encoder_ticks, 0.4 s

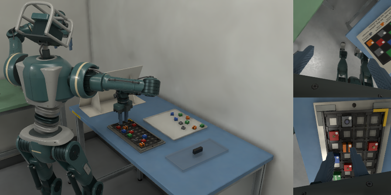R joints 91 82 -118 138 -110 72 -11, 272 -296 71, 0 1 -100, 94 -33 0, 32. L joints 121 43 -95 82 -69 109 -138, 479 251 408, 0 0 -100, 0 -100 0, 110. Torso joints 491. Base. Camera -1146 -1048 910, 84 36 -40, 39 -92 0
3083,2975,704,3619,792,2864,1924,32,3426,2533,973,2979,1262,3292,477,110,491,0,0,2048

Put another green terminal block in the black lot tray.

3083,2975,704,3619,791,2864,1925,32,3425,2533,972,2978,1261,3292,477,110,491,-34,-67,2142
